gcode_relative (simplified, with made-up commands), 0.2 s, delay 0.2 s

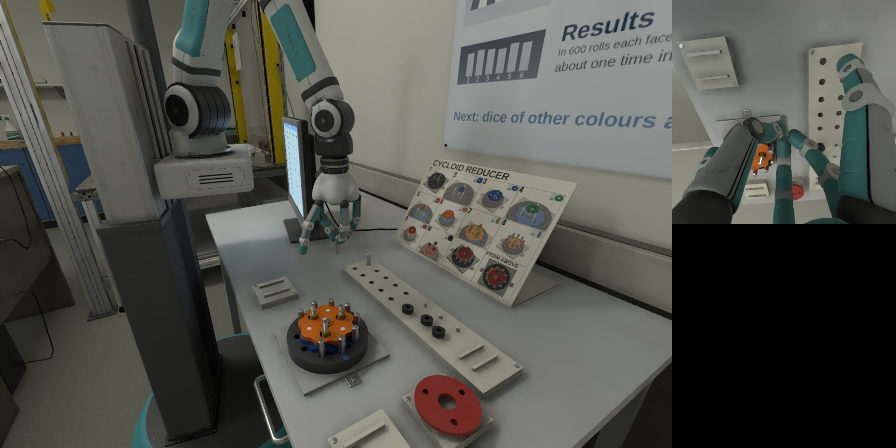R 332 -228 157, 1 0 -100, 67 -74 0, 6, tips 0 -9 146, 90 -29 145, 7 9 146, -7 10 146, -89 -29 145. Base. Camera 162 -835 436, 25 90 -37, 96 -28 -3

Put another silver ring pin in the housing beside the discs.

G91 G1 X-39.4 Y-44.8 Z-8.1 A-0.1 B0.1 C0.4 S0.0
